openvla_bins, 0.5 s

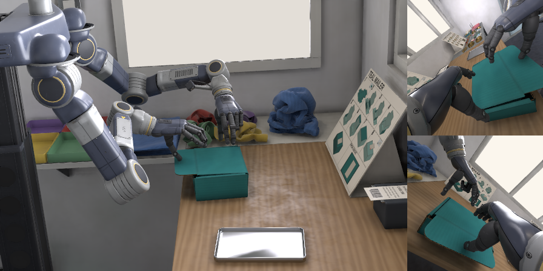R -39 42 1904, 53 79 32, 85 -52 -14, 72, tips 15 3 125, 21 90 125, 4 91 125, -13 91 122, -27 89 109. L 68 10 1977, 6 99 10, -21 -9 97, 96, tips 16 12 123, 23 -106 124, 7 -107 125, -10 -40 66, -21 -39 59. Base. Camera 810, -6 -94 -34

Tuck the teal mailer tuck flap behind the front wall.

128 130 128 128 128 128 199 128 127 128 128 128 128 128 128 128 128 128 128 128 128 128 173 152 93 176 152 134 255 128 128 128 128 128 128 128 128 128 128 128 128 128 128 128 128 128 128
